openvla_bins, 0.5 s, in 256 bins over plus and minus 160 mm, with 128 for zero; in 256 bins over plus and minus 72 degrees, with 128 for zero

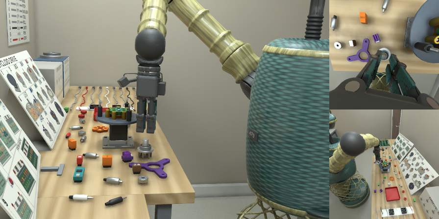R -53 45 987, -6 97 23, 9 -22 97, 21. Camera 375, 5 -97 -23

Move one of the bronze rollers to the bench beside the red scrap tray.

115 53 158 129 120 126 49
